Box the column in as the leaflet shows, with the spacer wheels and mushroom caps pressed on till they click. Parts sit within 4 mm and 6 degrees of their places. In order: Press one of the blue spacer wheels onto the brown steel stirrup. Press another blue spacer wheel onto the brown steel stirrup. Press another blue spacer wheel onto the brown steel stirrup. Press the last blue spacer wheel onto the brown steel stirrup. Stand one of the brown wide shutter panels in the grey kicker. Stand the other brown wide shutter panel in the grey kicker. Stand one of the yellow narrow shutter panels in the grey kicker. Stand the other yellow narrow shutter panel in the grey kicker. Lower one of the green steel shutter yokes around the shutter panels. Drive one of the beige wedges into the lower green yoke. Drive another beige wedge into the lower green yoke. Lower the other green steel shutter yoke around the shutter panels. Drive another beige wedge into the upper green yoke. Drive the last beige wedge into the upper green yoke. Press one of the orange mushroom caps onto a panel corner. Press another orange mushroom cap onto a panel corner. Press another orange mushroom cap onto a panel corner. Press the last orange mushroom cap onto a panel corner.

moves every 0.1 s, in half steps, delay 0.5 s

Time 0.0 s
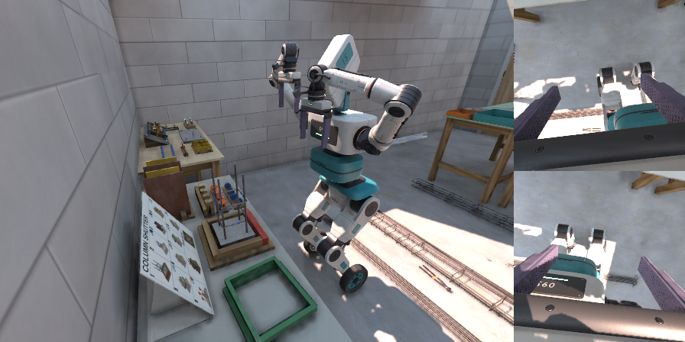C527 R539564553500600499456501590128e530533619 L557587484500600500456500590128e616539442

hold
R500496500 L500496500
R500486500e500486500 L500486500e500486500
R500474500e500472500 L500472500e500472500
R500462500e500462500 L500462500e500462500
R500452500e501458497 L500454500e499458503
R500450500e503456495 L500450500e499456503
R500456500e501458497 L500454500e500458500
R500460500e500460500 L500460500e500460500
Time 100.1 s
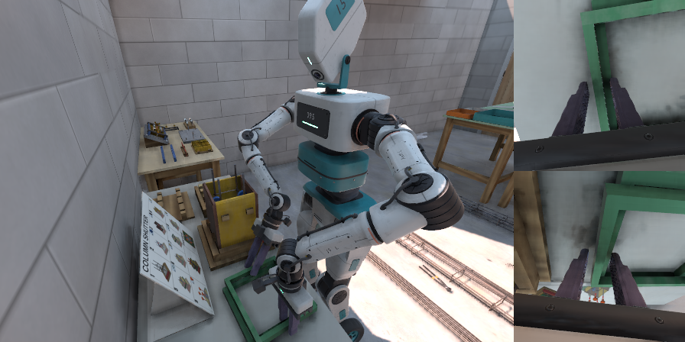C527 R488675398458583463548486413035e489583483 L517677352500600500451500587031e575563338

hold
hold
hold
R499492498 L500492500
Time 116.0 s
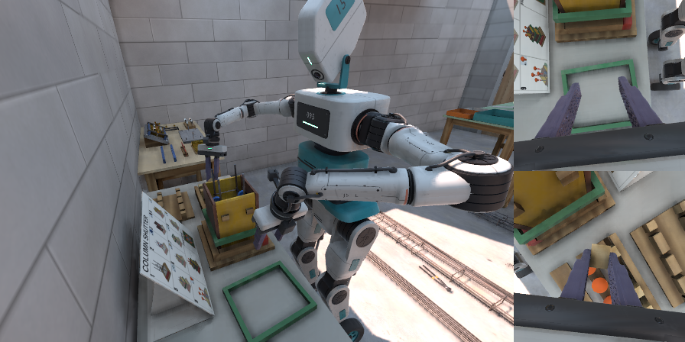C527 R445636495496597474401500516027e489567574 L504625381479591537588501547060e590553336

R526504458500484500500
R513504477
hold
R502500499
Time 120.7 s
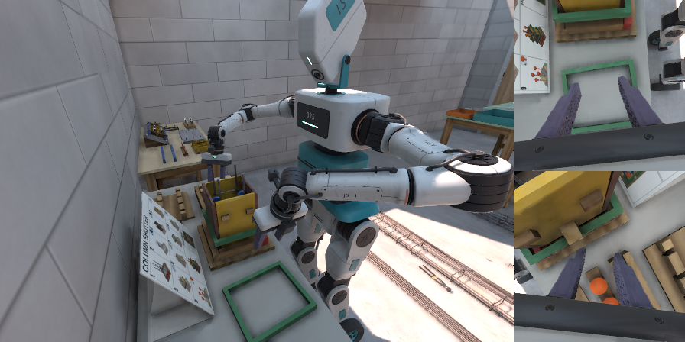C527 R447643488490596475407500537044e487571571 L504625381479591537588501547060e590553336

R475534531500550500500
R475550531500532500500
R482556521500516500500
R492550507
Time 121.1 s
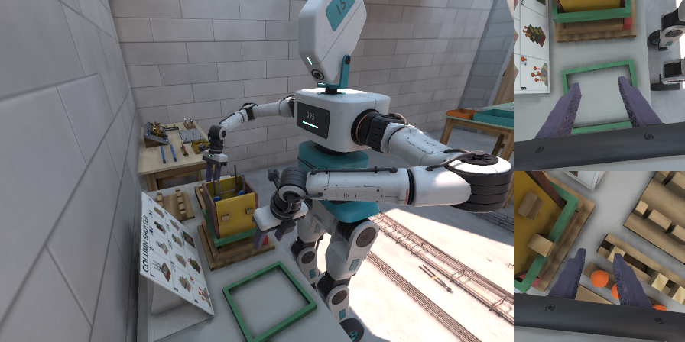C527 R440644494480597483437501578044e488571572 L504625381479591537588501547060e590553336

R498530501
hold
hold
hold
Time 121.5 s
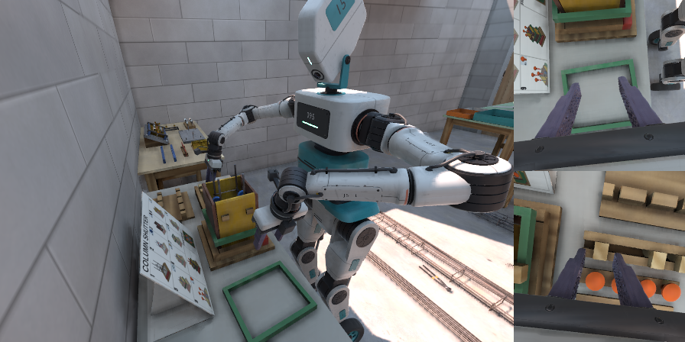C527 R435654501477597489460501592044e488575571 L504625381479591537588501547060e590553336

R499524498e496502493
R501548496502500499500
R499548498
R498534501500500500460
R501518502500500500460
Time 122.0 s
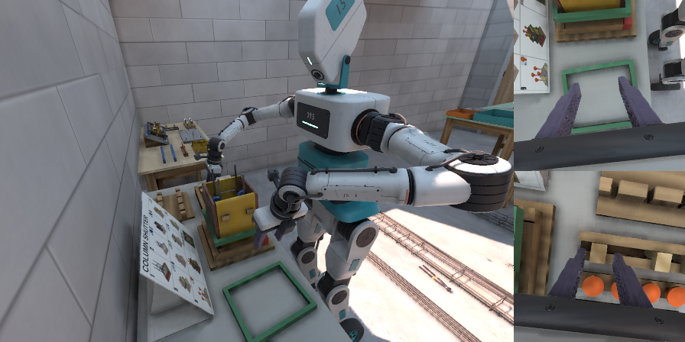C527 R435658501476597489460501592044e488576571 L504625381479591537588501547060e590553336

R501506502501500502460
R500502500
hold
R500500500499500498472
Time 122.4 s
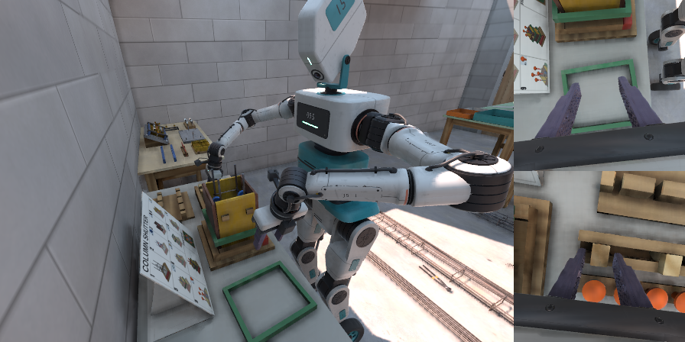C527 R435666500477597490460500592044e487579568 L504625381479591537588501547060e590553336

hold
hold
hold
hold
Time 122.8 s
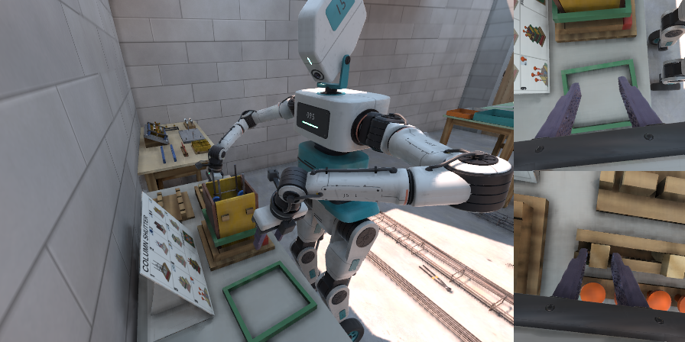C527 R435668500476597490460500592027e487580568 L504625381479591537588501547060e590553336

hold
R502480499
R502456499
R499430498
R501412496500502500500
R508394493500518500500
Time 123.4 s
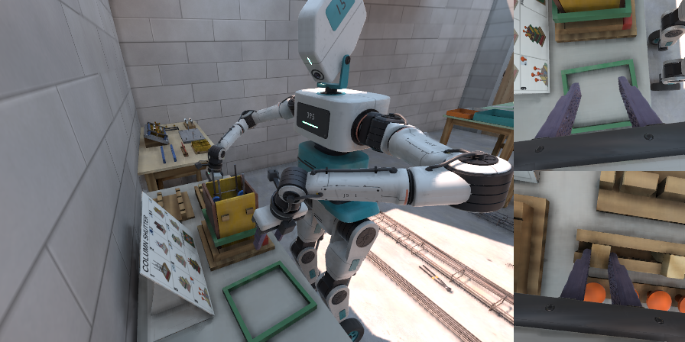C527 R435668500477597490460500592027e487579568 L504625381479591537588501547060e590553336

R514382491500534500500e489462497
R518380492500540500500e484460489
R518382492499542498500
R517382486499542498500
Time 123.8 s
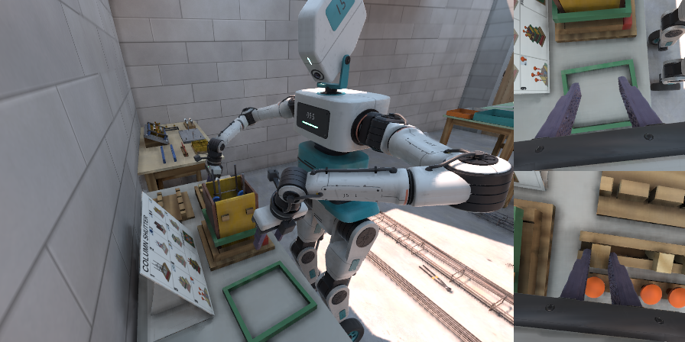C527 R435654500476597490461500592027e488575570 L504625381479591537588501547060e590553336

R517382480501542497500
R531388465502544499500e462462437
R545400445500546500500e462438428 Le501498502
R555422425500550500500e465414413
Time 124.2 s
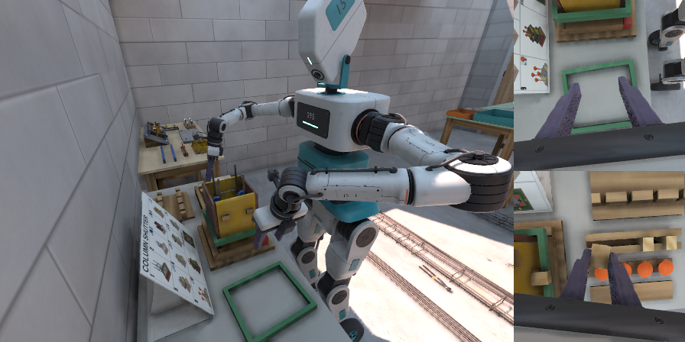C527 R439627498474596496489501599027e485567569 L504625381479591537588501547060e590553336

R559442411499554498500e473404397 Le499506503
R563464404499556498500e487402389
R566482400500556500500e502408384
R566490398498556501500e513420380
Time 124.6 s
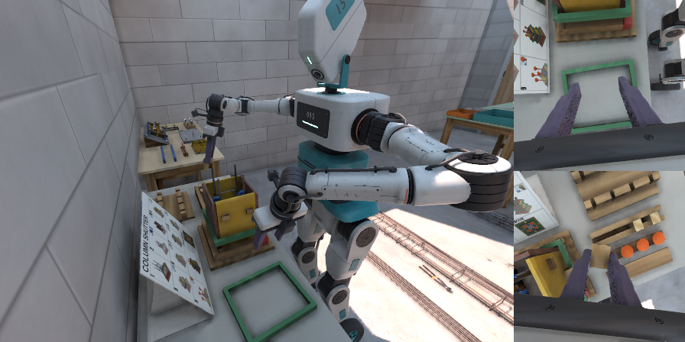C527 R446603490474596505522501598027e477557557 L504625381480591537588501547060e590553336

R564494395497554499500e523438379
R563498391497548499500e530460381
R563498389498538501500e540470379
R557502386498528501500e548480383
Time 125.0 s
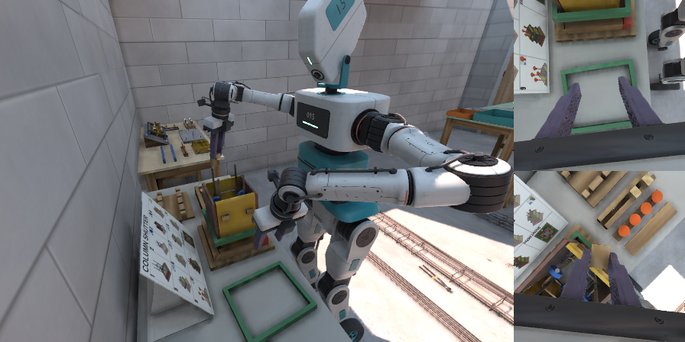C527 R459594469479596517560499580027e474536533 L504625381480591537588500547060e590554336

R551510386498522501500e552502388
R542536398496516501500
R534566417498512501500
R519594456498506501500
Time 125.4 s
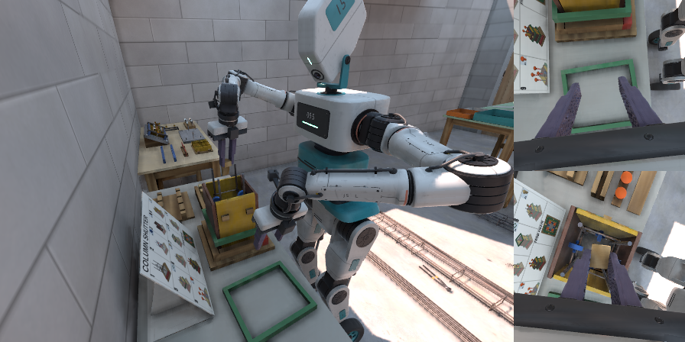C527 R473593444487596523585499553027e480525504 L504625381480591537588501547060e590554336

R505614490
R496622508
R495616510
R494592513
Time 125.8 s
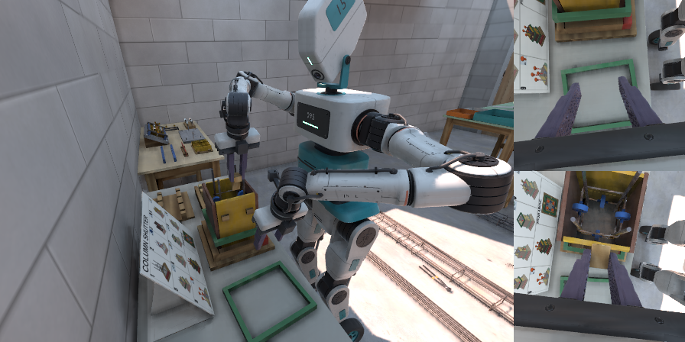C527 R482600422490596525592499540027e490530481 L504625381479591537588501547060e590554336

R492564513
R492532509
R497510503
hold
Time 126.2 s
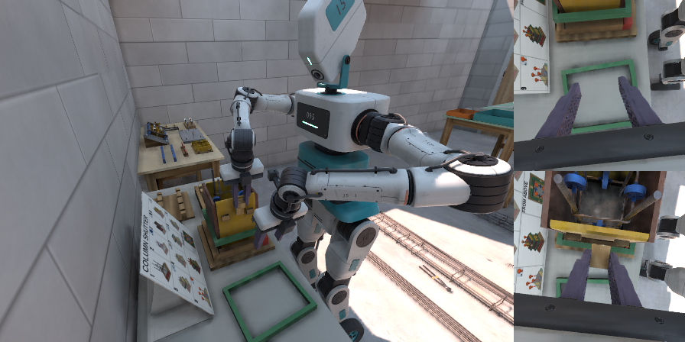C527 R483626422490597524592500539027e487544479 L504625381479591537588501547060e590554336

hold
R500514500
R497530499502500499500
R497538497
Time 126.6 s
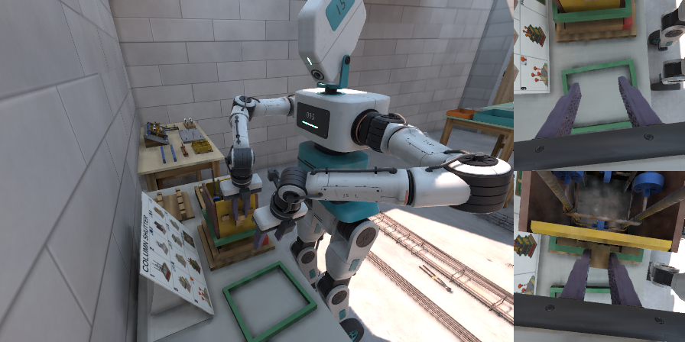C527 R481635424490597524592500539027e486548480 L504625381479591537588501547060e590554336

R495538497
R496534499
R498532501e505514490
R498528501
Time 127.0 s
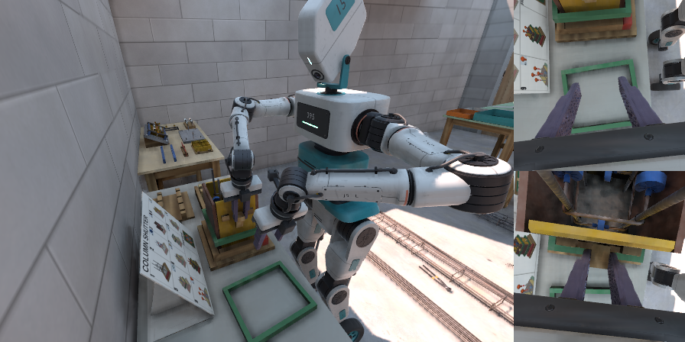C527 R481638424490596524592500540027e486551479 L504625381479591537588501547060e590554336

R500526500
R502524499500500500500
R502520499
R502516499
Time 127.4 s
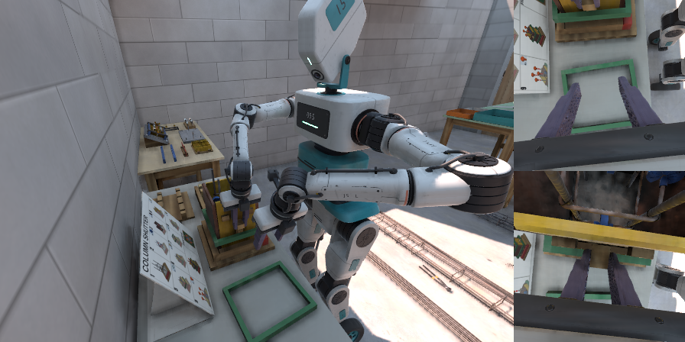C527 R480646423490596525592499540027e487555478 L504625381479591537588501547060e590554336

R501514497
R501508497
R501504497
hold
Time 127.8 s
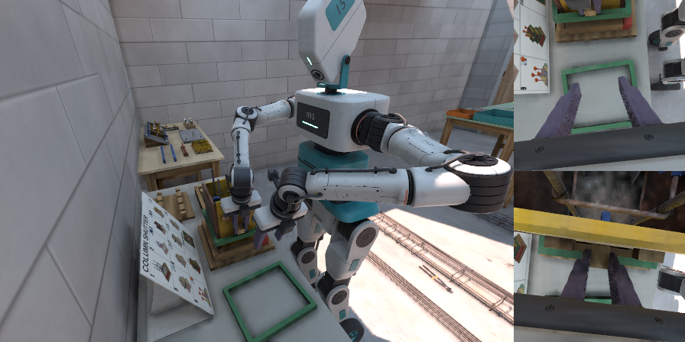C527 R480651424490596525592500539027e488558477 L504625381479591537588501547060e590554336

hold
R500500500500500500500
hold
hold
hold
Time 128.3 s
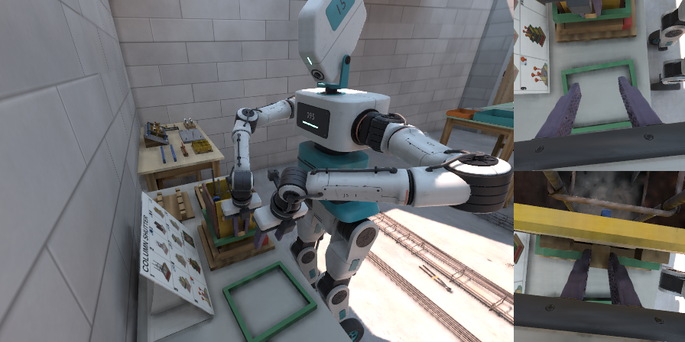C527 R480653424490596526592500539027e488560477 L504625381479591537588501547060e590554336

R499502498500500500514
R499502498500500500511
R499504498
hold
R497500499
hold
R500498500
hold
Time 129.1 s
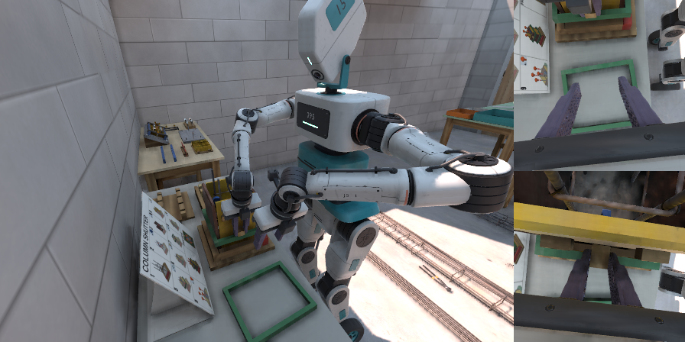C527 R480653424490596526592499539040e488560476 L504625381479591537588501547060e590554336

hold
hold
R501470496 L494508494497484497474
R504444488500496500496 L489516487491466492500
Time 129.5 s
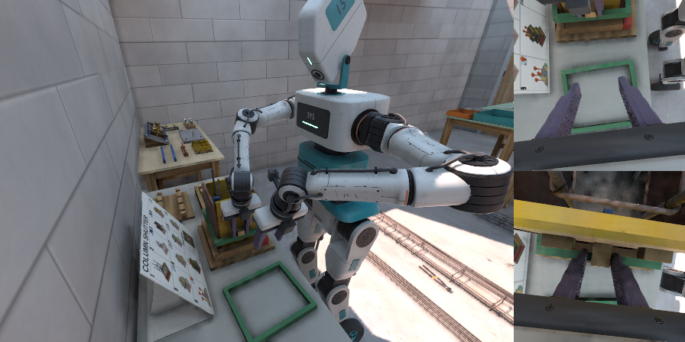C527 R480653423490596526592499539038e488560476 L504625381479591537588501547060e590554336

R515452482500474500500 L486520483488450489500
R527476479504450501500 L481522481485438486500
R529496478505438503500e517484482 L480524479486434483500
R527506479505434503500e514490485 L485526480487432481500
R527508479505432503500e506506494 L487524481491430480500
